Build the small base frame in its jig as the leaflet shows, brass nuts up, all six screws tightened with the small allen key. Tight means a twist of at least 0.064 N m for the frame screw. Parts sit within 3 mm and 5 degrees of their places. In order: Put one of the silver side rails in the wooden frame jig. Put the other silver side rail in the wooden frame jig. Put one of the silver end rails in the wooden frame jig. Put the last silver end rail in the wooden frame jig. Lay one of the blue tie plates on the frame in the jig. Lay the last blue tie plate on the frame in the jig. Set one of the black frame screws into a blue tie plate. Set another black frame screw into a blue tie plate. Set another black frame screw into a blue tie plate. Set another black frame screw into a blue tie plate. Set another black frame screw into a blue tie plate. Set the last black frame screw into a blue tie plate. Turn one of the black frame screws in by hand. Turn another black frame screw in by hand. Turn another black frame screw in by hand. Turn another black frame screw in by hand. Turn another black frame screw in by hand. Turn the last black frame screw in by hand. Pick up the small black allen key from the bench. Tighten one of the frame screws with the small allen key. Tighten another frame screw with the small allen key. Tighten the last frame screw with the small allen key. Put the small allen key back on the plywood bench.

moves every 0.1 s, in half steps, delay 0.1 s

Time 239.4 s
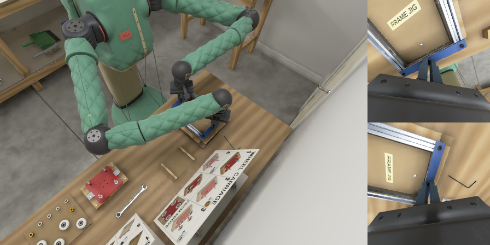C560 R537727377500600501594500466007e418686339 L497728414500600500400500502007e581672507

R500498504500612500500e512512505 L498496502500612500500
R500498502500610500500 L500496502500610500500
R500498502500610500500 L498496502500610500500
R498498504500610500500 L498498504500610500500
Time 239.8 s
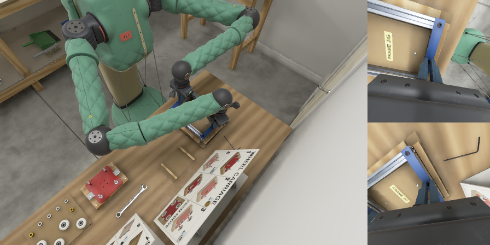C560 R538727377500600500541500409007e418687339 L497727414500600500432500574007e581671507

R498498502500610498500e508518506 L498496502500610500500
R500498502500610498500 L498496502500610500500
R500498502500612500500 L498496502500612500500
R500496504500610500500e508516506 L498496504500610500500
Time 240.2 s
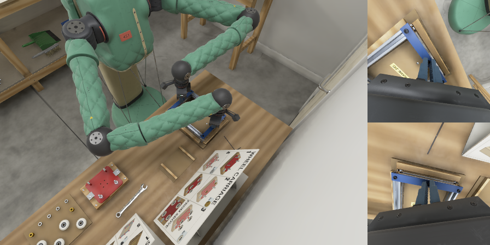C560 R537727377500600500462500407007e418690340 L497728414500600500506500600007e581672507

R500496502500610500500 L498496504500610500500
R500496502500612500500 L498496504500612500500e500502500
R500496502500612500500e506518506 L498496504502612500500
R500496502500612498500 L498496504502612500500
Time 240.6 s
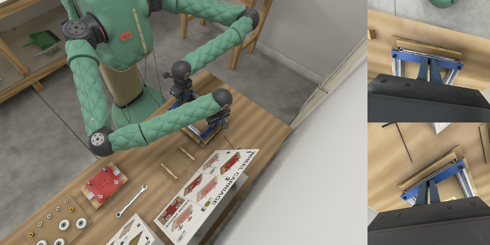C560 R537727377500600500407500463007e419693341 L497728414500600499576500565007e581672507

R500496502500610498500 L500496504502610500500
R498498504500608500500e510520507 L500498504500608500500
R500498504500604500500 L498498504500604500500
R500496502498566500500 L498496504500568500500
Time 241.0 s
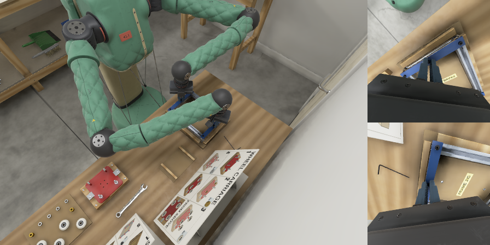C560 R537728377500600500409500541007e419696341 L497728414500600500600500491007e581671507

R500496502500526500509 L500496504500526500509
hold
hold
hold
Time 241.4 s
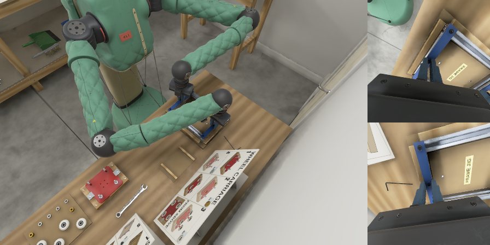C560 R537727377500600501426500567016e419698342 L497728414500600500592500461013e581672508

R500498504498492500500 L498498502500492500500
R500498502498454500500 L498498502500454500500
R498498502500414500500 L500498502500414500500e498500498
R498496502500392500500 L500496502500392500500
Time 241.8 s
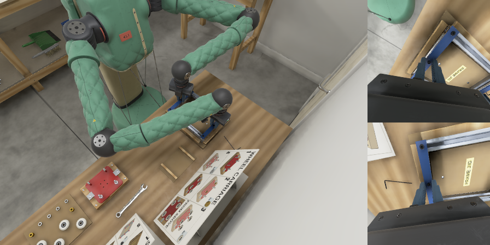C560 R538728377500600500418500557016e419697341 L497728414500600500596500473016e581672508

R500494504500390500500e502484498 L498496502500390500500
R500496502500388500500 L498498502500388500500
R500498502500390500500 L500498502500390500500
R500498502500392500500 L500498502500390500500
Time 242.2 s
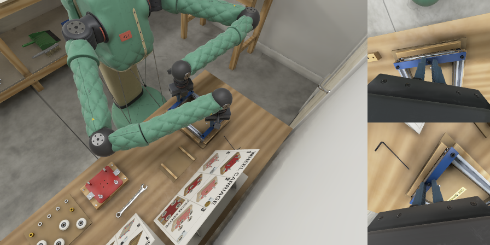C560 R537727377500600500402500480016e419693341 L497727414500600500586500550016e581671507

R498496502500390500500e504490500 L500498502500390500500
R498496502500390500500 L498496502498392500500
R498496502500390500500 L498496502498390500500e502504504
R500496504500390500500 L498496502500390500500
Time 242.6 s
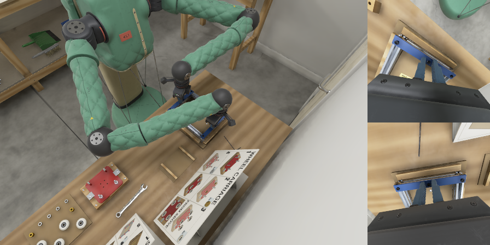C560 R537727377500600500446500416016e418691340 L497728414500600500524500597016e581672507

R500496502500392500500e508488502 L500496502500392500500
R500498502498388500500 L500498502500388500500
R500496502498388500500 L500498504500388500500
R498498504500388500500 L498498504500388500500
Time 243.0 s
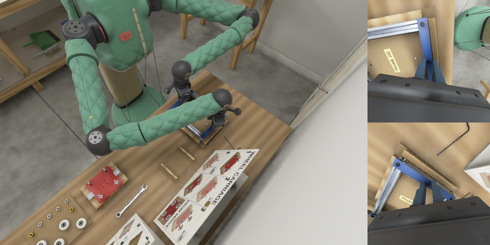C560 R538727377500600500522500402016e418688339 L497727414500600500448500585016e581672507

R498496502500388500500e506494502 L498496502498388500500e502504498
R498498502500392500500 L498496500498390500500
R500496504500390500500 L500496502500390500500
R500496504500390500500e512492503 L500498504500390500500
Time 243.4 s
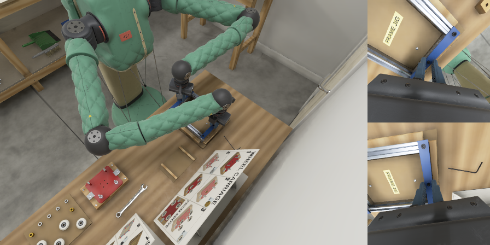C560 R537728377500600500586500449016e418686339 L497727414500600500402500520016e581672508

R500496502500388500500 L500498502500388500500
R500496502500390500500 L498498502500390500500e498504496
R500498502500388500500 L498498502500390500500
R500496502500390498500e510496503 L498496502500390500500
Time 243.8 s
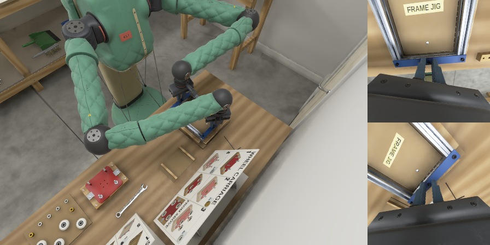C560 R537728377500600500596500527016e418684339 L497728414500600500418500443016e581672508

R498494502500390498500 L500496502500390500500
R498496504498388500500 L500496502500388500500
R498498504498398500500 L498498504500398500500
R500496502500436500500e510496503 L500498502500434500500
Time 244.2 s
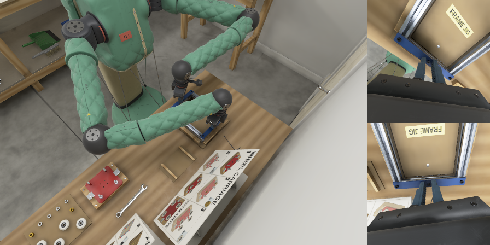C560 R537727377500600500547500588016e418683339 L497727414500600500484500401016e581672508

R500496502500474500500 L500498502
hold
L498498502500500500500
R500498502500502500490 L498496502500500500490
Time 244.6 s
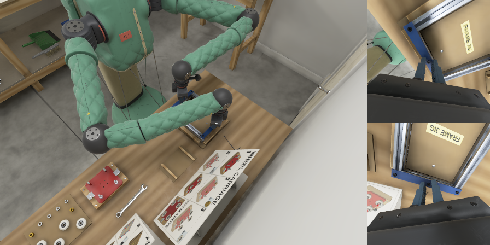C560 R537727377500600500519500598016e418681339 L497728414500600500513500401016e581673508

hold
hold
hold
hold
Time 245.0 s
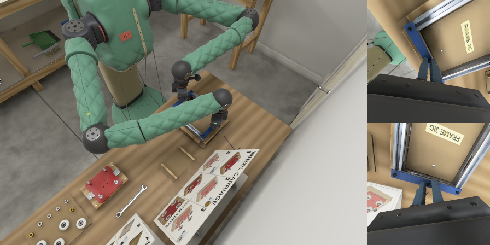C560 R538728377500600500520500598016e418681339 L497727414500600500513500401007e581673507

R498496502
hold
hold
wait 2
R500496502500544500500 L500498502500544500500
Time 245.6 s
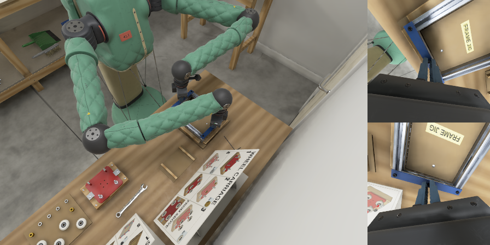C560 R537728377500600500520500598007e418681339 L497727414500600500513500401007e581673507

R500496502500588500500 L500498502500590500500
R500496504500608500500 L500498502500610500500e500504500
R500496504500610500500 L500498502500610500500
R498496504500610500500e508510504 L500498502498610500500
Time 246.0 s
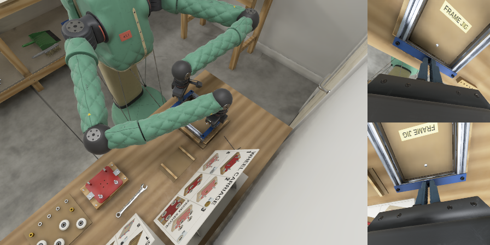C560 R538727377500600500573500568007e418683339 L497727414500600501453500412007e581673507

R498496502500608500500 L498498502498608500500e500502500
R498496502500612500500 L498498502498612500500
R500496502500610500500 L498498502500610500500
R500496502500612500500e510510505 L500498502500610500500
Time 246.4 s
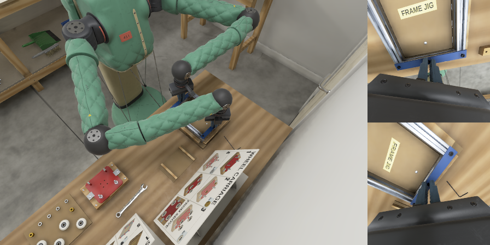C560 R537728377500600500600500496007e418685339 L497727414500600500404500472007e581672507

R500496504500612500500 L498498502500610500500
R498496502500610500500 L498498502500610500500
R498496502500608500500 L498498502500610500500
R500496502500610500500e510514505 L500498502500610500500e500504502
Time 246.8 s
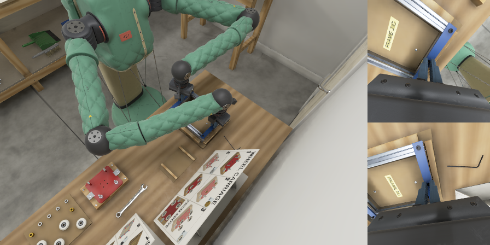C560 R537728377500600500566500425007e418687339 L497727414500600500413500550007e581672507

R500496504500612500500 L500498502500612500500
R500496502500612500500 L498498504500612500500
R500496502500612500500e508516506 L498498504500612502500
R500496502500612500500 L498498502500612502500
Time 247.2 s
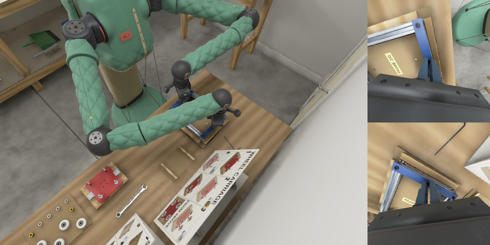C560 R537728377500600500491500400007e418689340 L497727414500600500476500597007e581672507

R500496502500610500500 L498498504500608500500e500502498
R500496502500612500500e508516506 L498498504500612500500
R500496502500608500500 L498498504500610500500
R500496502500610500500 L498498504500612500500
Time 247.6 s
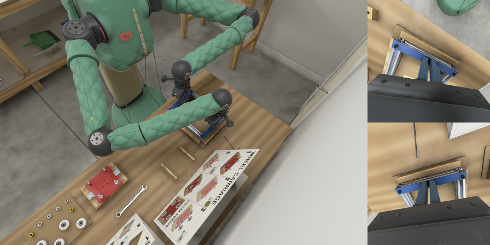C560 R537728377500600500422500438007e418692340 L497727414500600500554500584007e581671507

R498496502500610500500 L498498504500608500500
R500496502498610500500e508514506 L500498504502610500500
R500496502498610500500 L500498504502610500500
R500496502500610500500 L498498504500610500500
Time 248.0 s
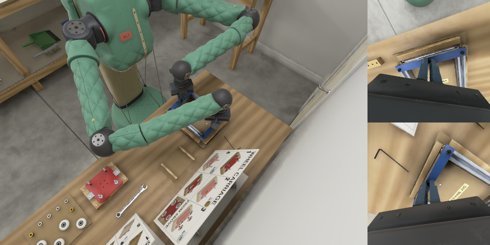C560 R537728377500600500401500513007e419695341 L497727414500600500598500519007e581671507

R498496502500602498500e508522508 L498498504500602500500e500504500
R498496502500564500500 L498498504500564500500
R498496502500524500509 L500498504500524500509
hold
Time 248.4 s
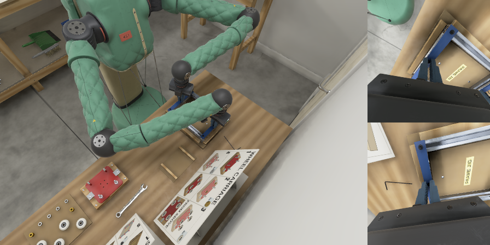C560 R537728377500600500425500566007e419697341 L497727414500600500593500462007e581671507

hold
R500496504
hold
hold
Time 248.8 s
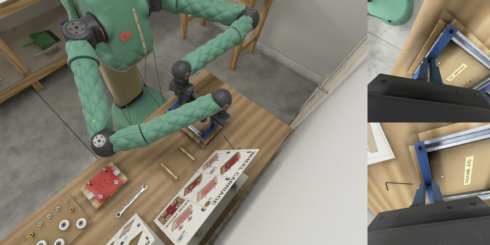C560 R537727377500600500425500566016e419697341 L497727414500600500592500462007e581671508

hold
L498498502
R500498502500494500500 L498498502500494500500
R498498502500456500500 L498496502500464500500
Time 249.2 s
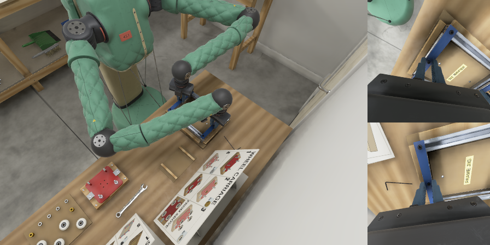C560 R538727377500600500424500566016e419697341 L497728414500600500593500462016e581671508

R498496502500416500500e506488500 L500496502500432500500
R500496502500394500500 L500496502500416500500
R500494502498390498500 L498498502500414500500
R498498502500388500500e504490500 L498498502500410500500e500504500
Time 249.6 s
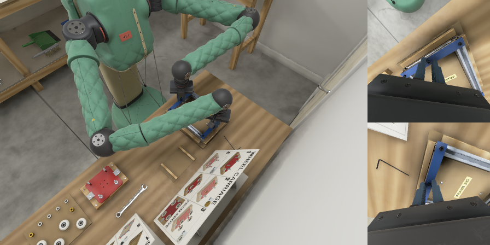C560 R538727377500600500401500512016e419695341 L497727414500600500600500509016e581672508

R498496502500388500500 L498498502500410500500
R500496502500390500500 L500496502500412500500
R500498504500392500500e508490502 L500498502500414500500
R500496502500388500500 L500496502500412500500
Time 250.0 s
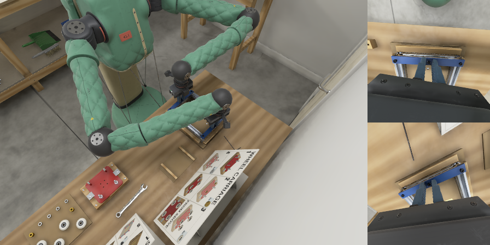C560 R537728377500600500423500436016e418692340 L497728414500600500574500567016e581671507

R498496502500388500500 L498496502500412500500
R498498502498388500500 L498498502498410500500
R500496502498390500500e508490502 L500498502498412500500e500504502
R500496502500392500500 L500496502500412500500
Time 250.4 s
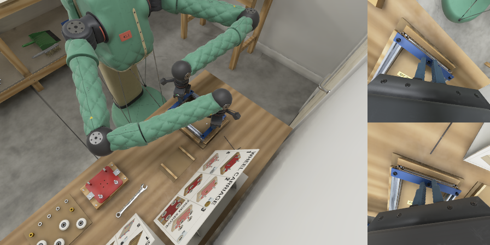C560 R537728377500600500493500400016e418690340 L497728414500600500518500598016e581672507

R500496504500390500500 L498496502500412500500
R498498504500388500500e506496502 L498498502500412500500
R500496502500388500500 L500498502500412500500
R500496502500390500500 L500496502500410500500
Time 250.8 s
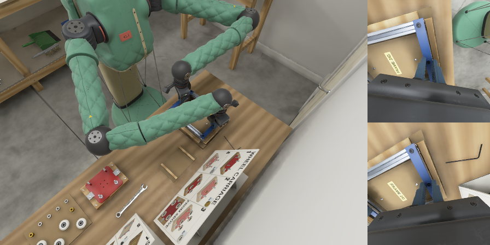C560 R537728377500600500567500426016e418687339 L497728414500600500456500590016e581672507

R500496504500390500500e506494502 L498496504500412500500
R500496504498390500500 L498496502500412500500
R498496502498392500500 L500498502500414500500e500500500
R498498502500390500500 L500498502500412500500
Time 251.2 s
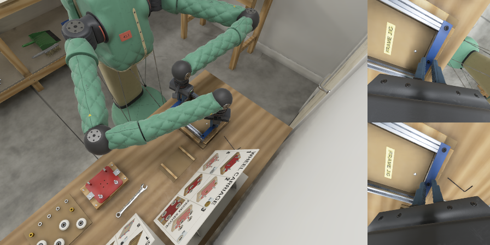C560 R538727377500600500600500498016e418685339 L497727414500600500410500544016e581672507

R500496502500390500500e506494502 L500496502500412498500
R500496502500390500500 L498498502500414500500
R498496504500388500500 L498498504500412500500
R498498504500392500500 L500498504500414500500
